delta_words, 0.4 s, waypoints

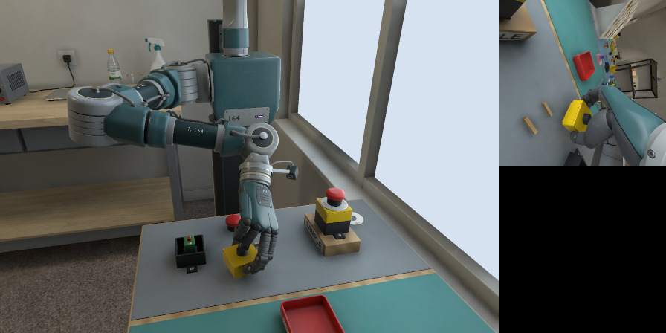R -13 425 486, -45 87 -21, 44 1 -90, 52, tips 15 13 124, 24 80 125, 6 80 125, -10 40 61, -21 40 55. Base. Camera 465, 0 44 90, 100 0 0

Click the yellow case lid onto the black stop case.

R left 41 up 59 away 17 ccw 27 close 15t502533493i499484497m499484496r500501497l500502497 B500500500
